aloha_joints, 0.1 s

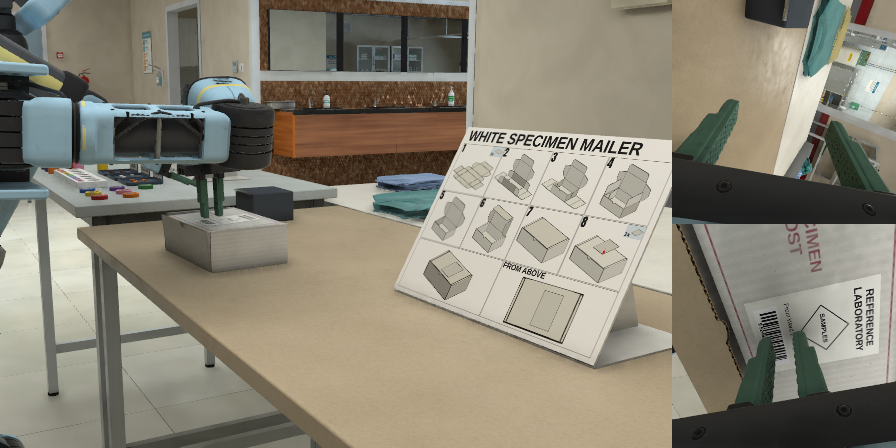R joints 118 12 -81 94 85 -98 -8, 488 2 98, 4 0 -100, 100 -2 4, 18. L joints 144 65 -123 127 21 -48 -2, 594 272 156, 89 -15 -42, 42 -7 91, 80. Torso joints 344. Base. Camera -129 -1355 331, 55 82 -17, 83 -55 0
[2.517, 1.137, -2.141, 2.221, 0.363, -0.829, -0.042, 0.72, 2.060, 0.216, -1.409, 1.649, 1.486, -1.718, -0.132, 0.16, 0.344, 0.000, 0.000, 0.000]

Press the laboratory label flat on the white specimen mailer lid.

[2.517, 1.136, -2.142, 2.221, 0.363, -0.830, -0.041, 0.72, 2.045, 0.217, -1.417, 1.667, 1.475, -1.711, -0.114, 0.16, 0.344, 0.000, 0.000, 0.000]
